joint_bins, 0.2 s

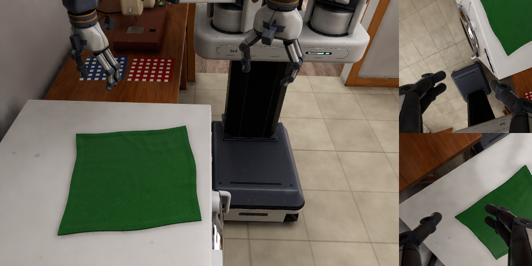R joints 43 106 131 0 -106 -106, 439 -532 1006, 0 0 -100, 46 89 0, 73, tips 0 -50 146, 12 40 147, -12 40 147. L joints -32 113 176 0 -113 95, 516 -125 1088, 0 0 -100, -45 -89 0, 74, tips 0 50 146, 12 -41 147, -12 -41 147. Torso joints 594. Camera 1105 -269 1479, -71 0 -70, -2 100 2

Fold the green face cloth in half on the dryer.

126 122 134 127 135 154 112 128 133 128 128 124 128 128 124 128 116 119 133 127 136 114 112 128 124 128 128 134 128 128 134 128 128
